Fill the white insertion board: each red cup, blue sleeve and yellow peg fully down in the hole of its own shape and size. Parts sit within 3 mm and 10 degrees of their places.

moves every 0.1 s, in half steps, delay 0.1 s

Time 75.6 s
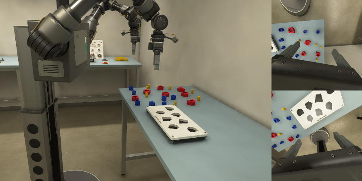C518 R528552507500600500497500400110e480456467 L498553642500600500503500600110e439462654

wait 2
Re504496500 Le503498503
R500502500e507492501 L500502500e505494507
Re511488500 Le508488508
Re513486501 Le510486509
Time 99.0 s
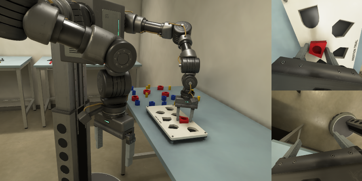C518 R489592376500600500422500563110e440496353 L569619492500600500401500516056e564509539

L500496500
L498484501
L498472505
L496464521500496500500
L493466544500488500519
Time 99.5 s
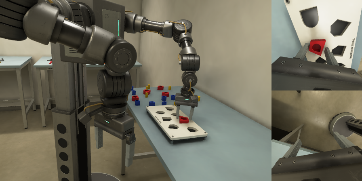C518 R489592376500600500422500563110e440496353 L569614494500600500401500515056e565505541

L488478579500478500500
L482490607498472501500
L478496622498468501500e521506623
L477500627500466500500e513514629
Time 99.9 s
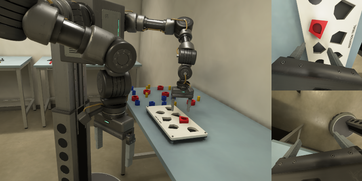C518 R489592376500600500422500563110e440496353 L565611513500600499400500496075e570503562

L477502627501466502500e503514627
L479502626501468502500e495506622
L478504624500468500500e487502623
L479504626500466500500e474514628
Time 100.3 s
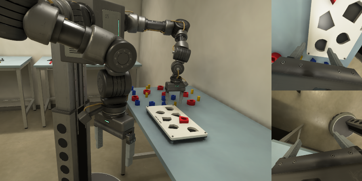C518 R489592376500600500422500563110e440496353 L561611536500600499403500476075e570504582

L483502624501466502500e463516635
L486502627501466502500
L489502628500468500500
L488504627500468500500e431504625
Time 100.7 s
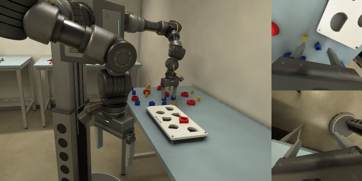C518 R489592377500600500422500563110e440496353 L558611563500600499412500452075e563506610

L485502625502466499500e419508623
L481502625502464499500
L468502620500464500500
L453502615500464500500
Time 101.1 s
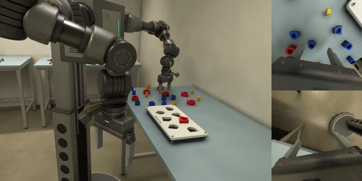C518 R489592376500600500422500563110e440496353 L553612592500600499429500430075e541507641

L436502605500466500500
L424504593500468500500
L418504584500468500500
L423504574500472500500
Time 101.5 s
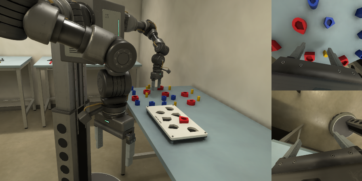C518 R489592376500600500422500563110e440496353 L538613612500600499448500415075e518505657

L434508560501476502500
L450512545501482502500
L469514528500488500500
L483514516
